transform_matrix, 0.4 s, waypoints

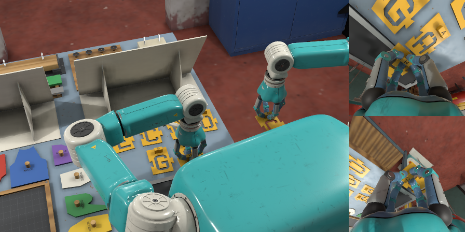R 381 -246 104, 0 0 -100, -99 13 0, 5, tips 0 -7 122, 17 0 122, 0 12 122, -16 0 122. L 363 31 62, -1 -1 -100, 100 -9 -1, 5, tips 0 8 123, 17 0 122, 0 -11 123, -16 0 123. Camera -413 436 1072, 65 -30 -70, -42 -91 -1
right matrix: -0.131 -0.991 0.003 0.381 -0.991 0.131 0.005 -0.246 -0.005 -0.002 -1.000 0.104; gripper: 0.005; thumb: 0.000 -0.007 0.122; index: 0.017 0.000 0.122; middle: 0.000 0.012 0.122; ring: -0.016 0.000 0.122
left matrix: 0.092 0.996 -0.009 0.363 0.996 -0.092 -0.007 0.031 -0.007 -0.009 -1.000 0.062; gripper: 0.005; thumb: 0.000 0.008 0.123; index: 0.017 0.000 0.122; middle: 0.000 -0.011 0.123; ring: -0.016 0.000 0.123

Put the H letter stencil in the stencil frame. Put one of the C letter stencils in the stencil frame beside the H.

right matrix: -0.129 -0.992 -0.004 0.381 -0.992 0.129 0.001 -0.250 -0.001 0.004 -1.000 0.104; gripper: 0.000; thumb: 0.000 0.015 0.105; index: -0.016 0.000 0.099; middle: 0.000 -0.020 0.097; ring: 0.015 0.000 0.099
left matrix: 0.133 0.991 -0.015 0.308 0.991 -0.133 -0.007 -0.057 -0.009 -0.014 -1.000 0.058; gripper: 0.000; thumb: 0.000 -0.016 0.104; index: -0.015 0.000 0.099; middle: 0.000 0.020 0.097; ring: 0.017 0.000 0.098
